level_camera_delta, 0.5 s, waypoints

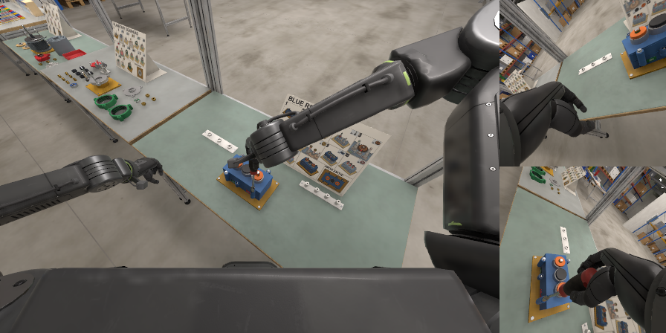R 12 403 291, 1 100 -1, -21 1 98, 31, tips 12 18 104, 20 62 105, 4 61 105, -8 36 47, -18 35 42. L -321 509 297, 0 100 0, -17 0 -99, 10, tips 13 -24 105, 13 -56 106, 5 -37 62, -9 -34 55, -18 -33 50. Base. Head 0 56. Camera 1551, 0 83 56, 100 0 0

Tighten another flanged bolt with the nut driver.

R502499499500383501506t501496500i500502500m501503500r500498506l500498505 L501499500500500500499t500500500i500500500m500501499r500500500l500500500 B500500500 E499500
